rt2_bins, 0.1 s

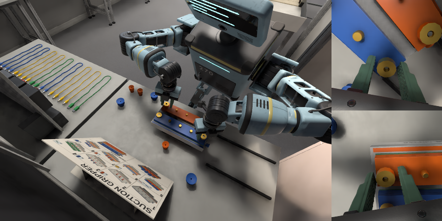R 432 -74 114, 1 -1 -100, -39 92 -2, 36. L 456 164 112, 0 0 -100, -74 67 0, 36. Base. Camera 807 221 729, -45 -36 -82, -66 75 3

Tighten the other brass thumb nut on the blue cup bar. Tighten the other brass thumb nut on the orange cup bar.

0 128 128 128 128 128 171 173 128 128 128 128 128 170 171 128 128 128
